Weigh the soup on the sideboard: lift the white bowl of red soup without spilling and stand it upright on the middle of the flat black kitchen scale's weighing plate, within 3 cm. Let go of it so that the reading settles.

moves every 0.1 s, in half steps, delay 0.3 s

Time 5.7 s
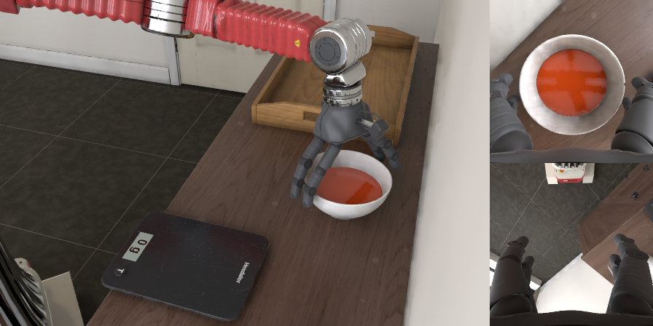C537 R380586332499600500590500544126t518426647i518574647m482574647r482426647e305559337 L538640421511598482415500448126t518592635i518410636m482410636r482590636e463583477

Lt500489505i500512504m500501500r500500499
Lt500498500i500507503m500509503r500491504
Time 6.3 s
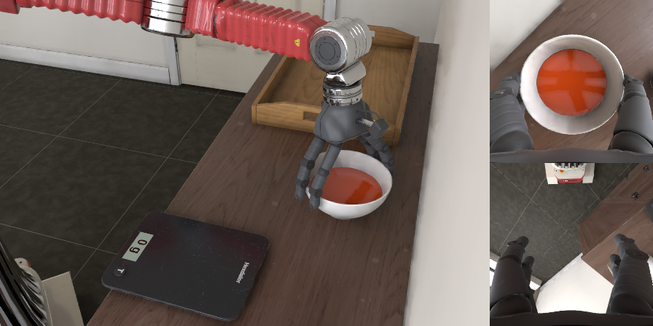C537 R380586332499600500590500544126t518426647i518574647m482574647r482426647e305559337 L538640421511598482415500448126t518581643i518421644m482420643r482582642e463583477

L500498500m500539508r500458509
hold
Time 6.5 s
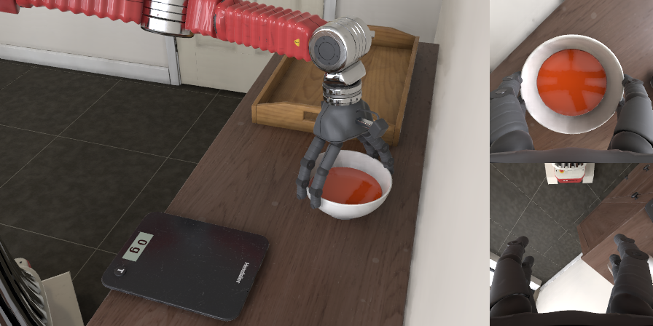C537 R380586332499600500590500544126t518426647i518574647m482574647r482426647e305559337 L538640421511598483415500448126t519578643i518423644m482423644r482579643e463583477

L500496500
L500490500
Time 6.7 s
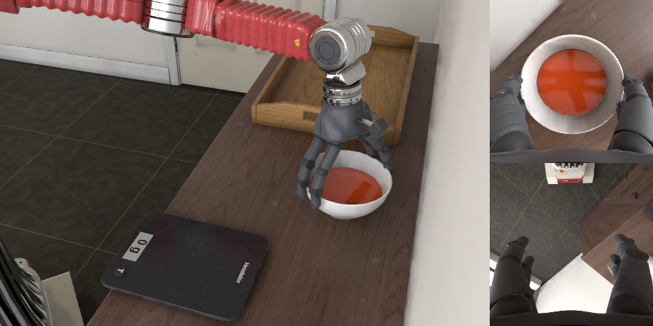C537 R380586332499600500590500544126t518426647i518574647m482574647r482426647e305559337 L538640421511598483415500448126t519578643i518423644m482424644r482578643e463583477

L500480500
L498468500
